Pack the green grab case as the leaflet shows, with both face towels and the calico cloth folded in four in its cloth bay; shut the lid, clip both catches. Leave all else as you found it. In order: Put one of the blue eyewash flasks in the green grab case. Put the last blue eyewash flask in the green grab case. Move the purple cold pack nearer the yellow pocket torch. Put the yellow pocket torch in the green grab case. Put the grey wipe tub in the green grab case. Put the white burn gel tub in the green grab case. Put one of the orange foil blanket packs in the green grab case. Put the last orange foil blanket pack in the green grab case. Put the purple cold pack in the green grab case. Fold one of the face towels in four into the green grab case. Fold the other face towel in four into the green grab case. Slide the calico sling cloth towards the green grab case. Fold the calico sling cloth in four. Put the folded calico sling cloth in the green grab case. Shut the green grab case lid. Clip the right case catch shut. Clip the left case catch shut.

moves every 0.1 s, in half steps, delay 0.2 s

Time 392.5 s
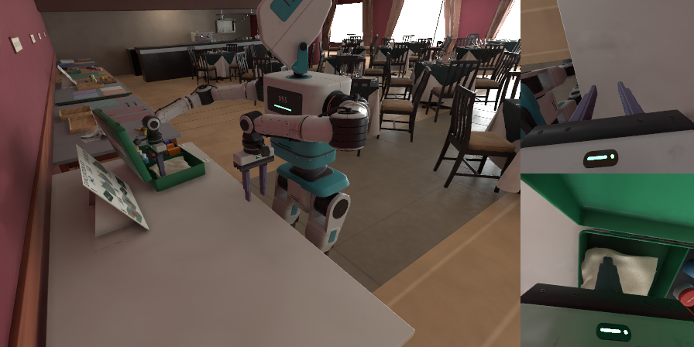C528 R374663553500600500436501577000e430576599 L492633454500600500418500443050e550557406

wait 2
R500496500
R500478502502500502500
R501452504502500502510
R499428513
R495412524500500500524
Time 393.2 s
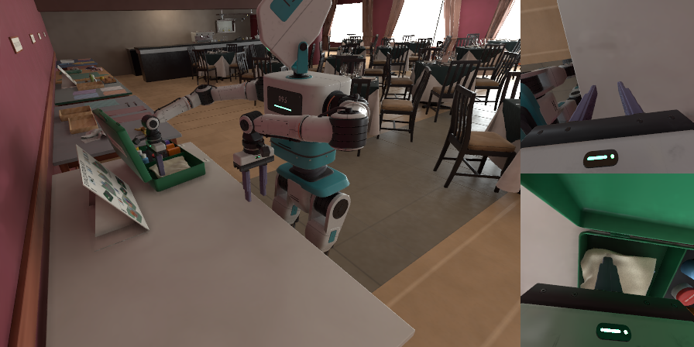C528 R373661553500600500436500577000e430576599 L492633454500600500418500443050e550557406

R489406533
R486408536498500502527e508464525 Le500502500
R477410534494500508500e510464528
R467410528489500513517
R458414522482500518500
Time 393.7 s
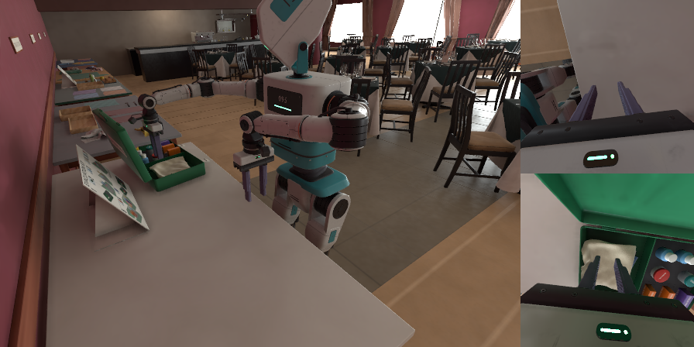C528 R371638559498600500436499577042e432567605 L492633454500600500418500443050e550557406

R451416517479500525517
R448416516478500528500
R448416516478500528517
R448416516478500528500
R448416516478500528517
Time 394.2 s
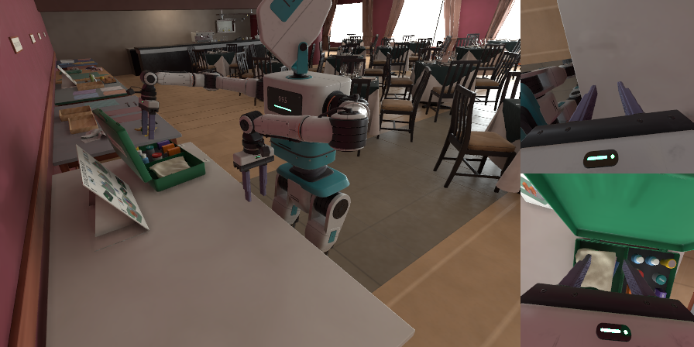C528 R360613565479596483436500577076e437563615 L492633454500600500418500443050e550557406

R450414515478500528500
R450416515478500528514
R443420511478500528500e506492507
R435432502477500526503e499488496
R421460485479500525500
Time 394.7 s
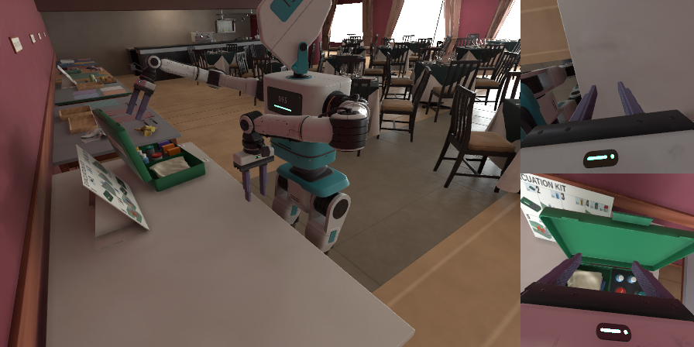C528 R346590570456582464436499577125e441561621 L492633454500600500418500443050e550557406

R412490473482502522500
R426506472487502515500
R450510478492502510500
R475506489
R493502495499500504500
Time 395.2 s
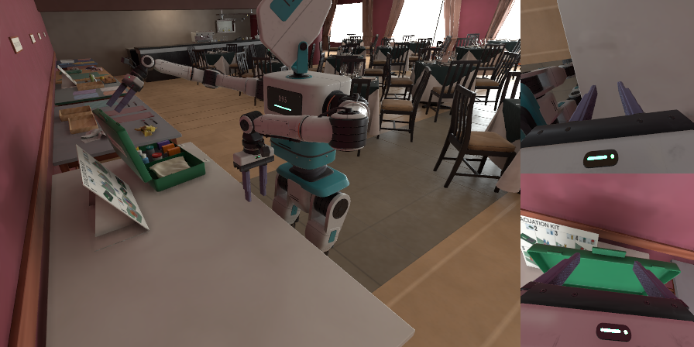C528 R326581566441564451436500577128e436560613 L492633454500600500418500443050e550557406

hold
R500502500500500500500
hold
hold
hold
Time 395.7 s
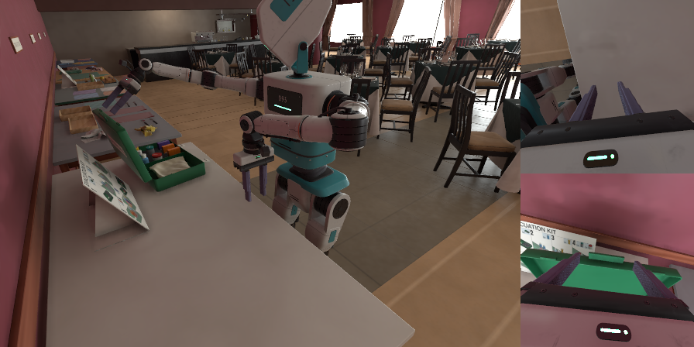C528 R322582565439562450436499577128e435561611 L492633454500600500418500443050e550557406

hold
R495504497
R490508490500500500493
R484514485
R482518484500500500488
R482520482
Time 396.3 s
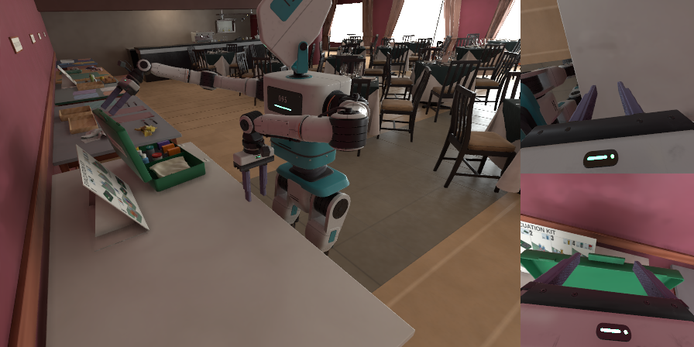C528 R321583563439562450436500577124e434561609 L492633454500600500418500443050e550557406

R482520482
R485514487
R490510490
hold
R498502500
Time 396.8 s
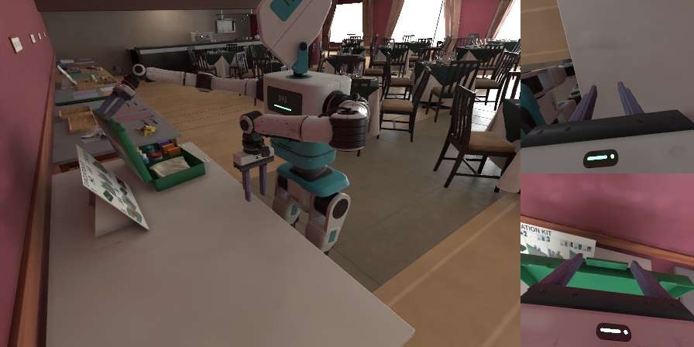C528 R316588559440562449436500577116e431562601 L492633454500600500418500443050e550557406

hold
hold
R500500498500500500496
hold
hold
R500500500500500500496
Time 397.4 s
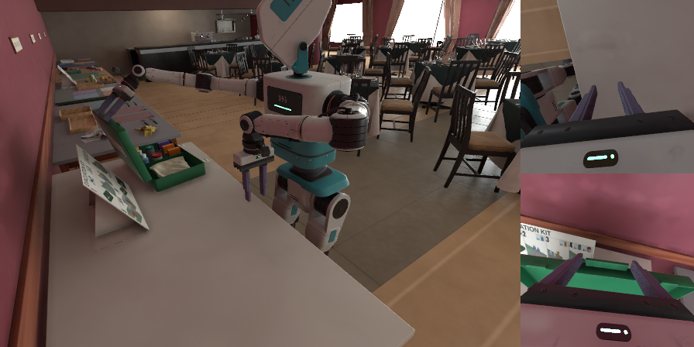C528 R316588559439562450436500577116e430562600 L492633454500600500418500443050e550557406

hold
R500500500500500500496
hold
R500500500500500500496
hold
